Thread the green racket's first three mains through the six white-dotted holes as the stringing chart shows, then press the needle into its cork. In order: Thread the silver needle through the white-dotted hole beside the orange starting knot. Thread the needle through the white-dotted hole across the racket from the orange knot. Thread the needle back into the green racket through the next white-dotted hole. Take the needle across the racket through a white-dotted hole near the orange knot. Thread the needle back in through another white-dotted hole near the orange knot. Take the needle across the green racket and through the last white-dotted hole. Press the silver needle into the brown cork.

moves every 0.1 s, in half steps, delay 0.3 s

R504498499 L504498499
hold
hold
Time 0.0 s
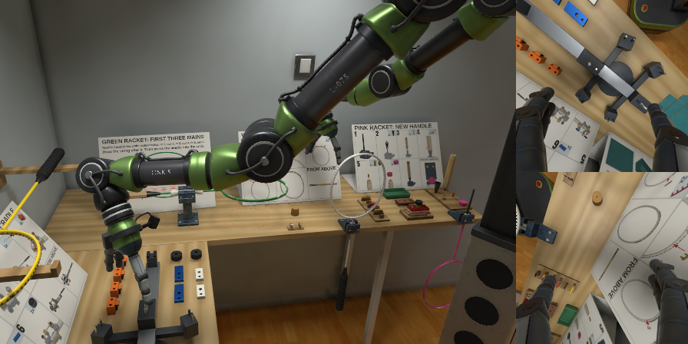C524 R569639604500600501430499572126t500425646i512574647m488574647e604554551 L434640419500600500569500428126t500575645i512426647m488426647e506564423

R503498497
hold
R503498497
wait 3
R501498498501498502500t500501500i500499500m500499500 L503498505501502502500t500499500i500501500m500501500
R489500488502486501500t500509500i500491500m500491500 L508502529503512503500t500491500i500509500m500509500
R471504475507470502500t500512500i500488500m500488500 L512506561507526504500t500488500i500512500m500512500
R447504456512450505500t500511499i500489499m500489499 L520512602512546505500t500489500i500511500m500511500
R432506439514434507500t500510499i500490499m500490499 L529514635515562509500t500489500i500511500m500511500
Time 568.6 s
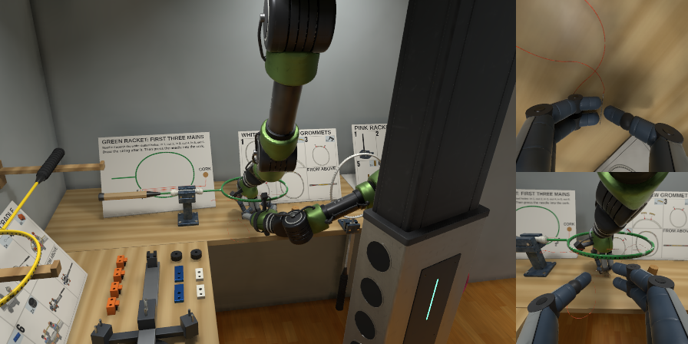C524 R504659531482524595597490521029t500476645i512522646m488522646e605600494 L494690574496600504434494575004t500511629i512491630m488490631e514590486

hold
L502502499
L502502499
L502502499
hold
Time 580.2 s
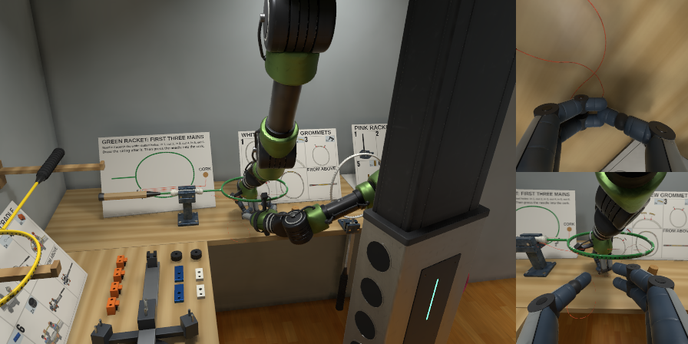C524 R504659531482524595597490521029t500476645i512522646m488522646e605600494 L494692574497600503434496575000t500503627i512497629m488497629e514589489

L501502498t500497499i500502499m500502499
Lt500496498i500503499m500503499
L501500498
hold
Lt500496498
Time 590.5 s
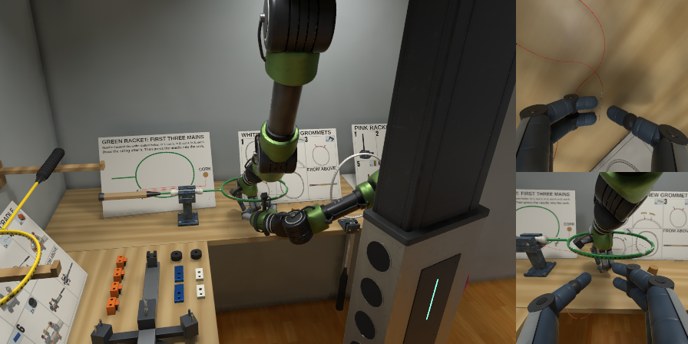C524 R504659531482524595597490521029t500476645i512522646m488522646e605600494 L494688574497600503434496575011t500515630i512486630m488486631e514591485

L497498505505500505500
L495500512510500508500
L493502514513500511500
L495502514513498511500
L499506511
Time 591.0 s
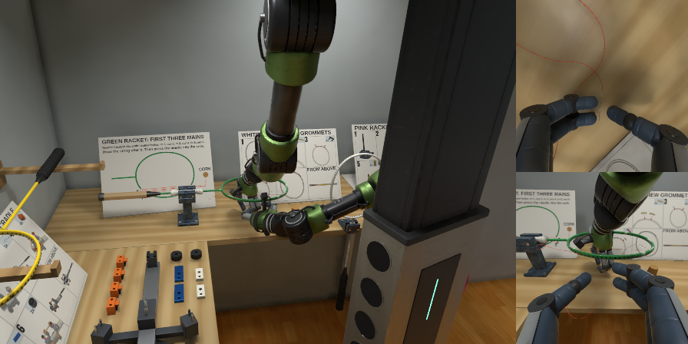C524 R504659531482524595597490521029t500476645i512522646m488522646e605600494 L494688574497600503434496575011t500515630i512486630m488486631e514591485

L502510506
hold
L502506499
hold
hold
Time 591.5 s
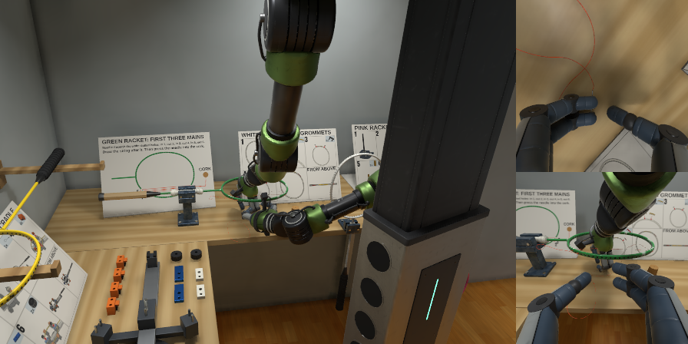C524 R504659531482524595597490521029t500476645i512522646m488522646e605600494 L493690577491599510434486574011t500515630i512486630m488486631e515590486

hold
hold
hold
hold
hold
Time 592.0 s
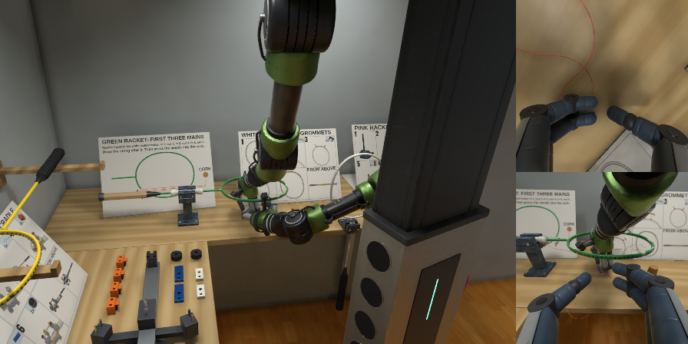C524 R504659531482524595597490521029t500476645i512522646m488522646e605600494 L493691577491599511434486574011t500515630i512486630m488486631e515590487

hold
hold
hold
hold
hold
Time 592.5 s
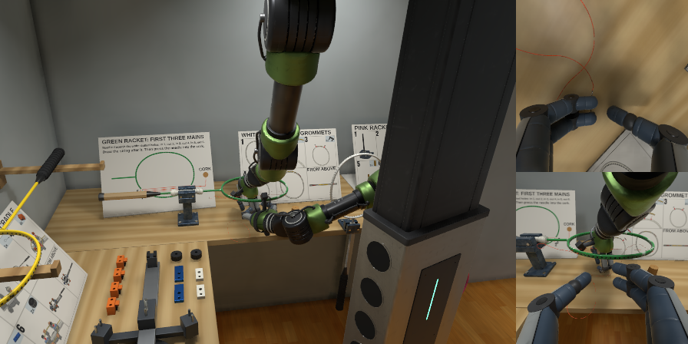C524 R504659531482524595597490521029t500476645i512522646m488522646e605600494 L493691577491599511434486574011t500515630i512486630m488486631e515590487

hold
hold
hold
hold
hold
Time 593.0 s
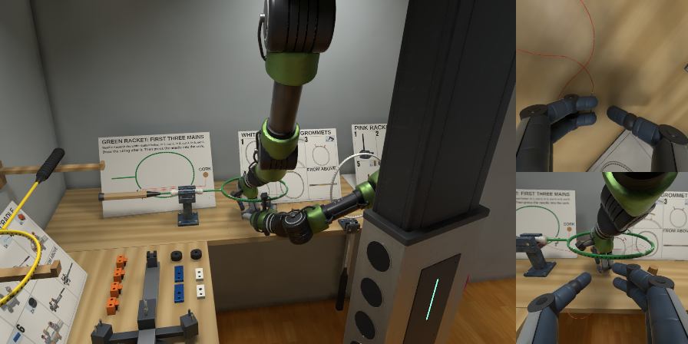C524 R504659531482524595597490521029t500476645i512522646m488522646e605600494 L493691577491599511434486574011t500515630i512486630m488486631e515590487

hold
hold
hold
hold
hold
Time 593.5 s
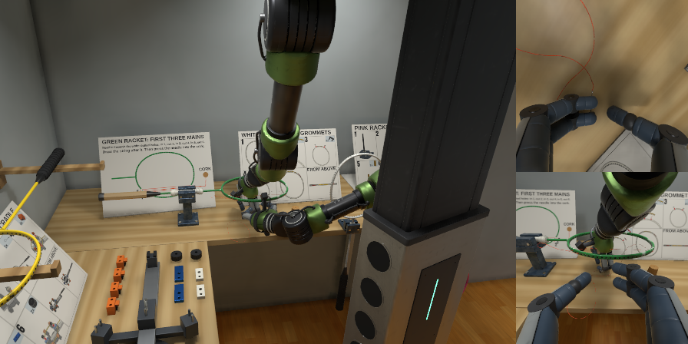C524 R504659531482524595597490521029t500476645i512522646m488522646e605600494 L493691577491599511434486574011t500515630i512486630m488486631e515590487

hold
hold
hold
hold
hold
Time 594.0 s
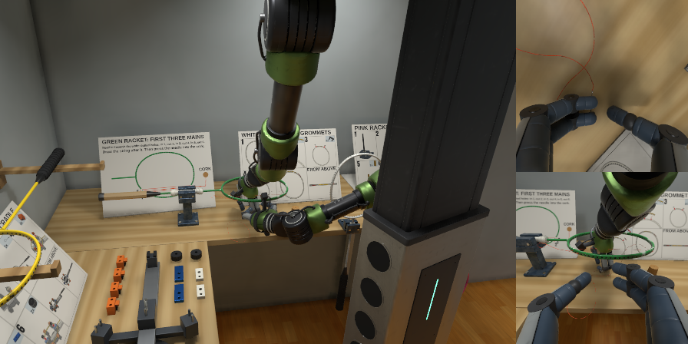C524 R504659531482524595597490521029t500476645i512522646m488522646e605600494 L493691577491599511434486574011t500515630i512486630m488486631e515590487

hold
hold
hold
hold
hold
